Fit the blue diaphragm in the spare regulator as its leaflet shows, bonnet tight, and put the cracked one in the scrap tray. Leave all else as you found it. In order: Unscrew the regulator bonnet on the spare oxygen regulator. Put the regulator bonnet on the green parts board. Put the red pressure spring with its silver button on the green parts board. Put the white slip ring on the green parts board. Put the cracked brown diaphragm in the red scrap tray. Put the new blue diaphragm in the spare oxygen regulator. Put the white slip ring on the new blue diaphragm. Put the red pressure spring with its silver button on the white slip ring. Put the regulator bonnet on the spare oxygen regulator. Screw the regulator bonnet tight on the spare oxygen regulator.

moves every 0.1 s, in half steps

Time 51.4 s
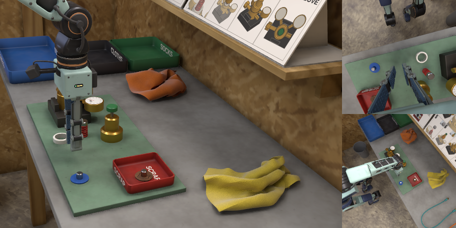C527 R454641482500600500457500590025e390524445

R514500457
R514500451
R511500463
R507500479
hold
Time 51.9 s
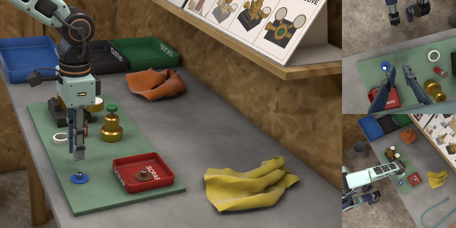C527 R457641472500600500457500590025e389525440

hold
hold
hold
hold
R504500484
R508500469e501508478
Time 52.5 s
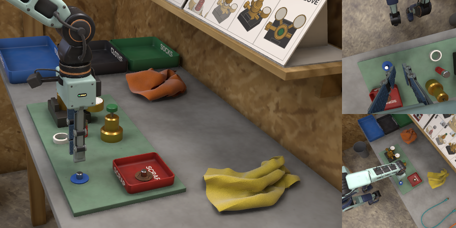C527 R458641470500600500457500590025e389525440

R512500453e500510472
R515500449
R513502463
R507502481
R503500492500500500500
